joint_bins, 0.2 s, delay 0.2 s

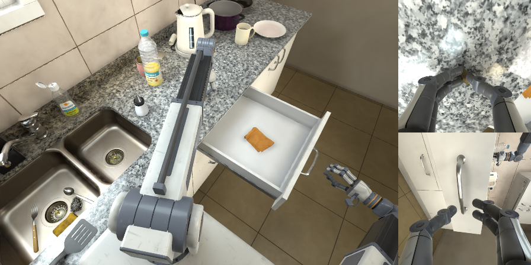R joints 24 61 230 78 -93 -123, 633 -167 825, 26 95 -16, 1 17 99, 27, tips 0 -23 146, 12 22 147, -12 22 146. L joints 27 88 209 0 -88 88, 612 455 917, 0 0 -100, 42 -91 0, 6, tips 0 11 145, 12 -12 147, -12 -12 146. Torso joints 675. Camera 19 43 1634, 46 34 -82, 60 -80 0

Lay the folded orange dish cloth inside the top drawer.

128 128 128 128 128 128 56 128 128 128 128 128 128 128 128 128 132 128 131 129 126 120 14 128 128 128 128 128 128 128 128 128 128
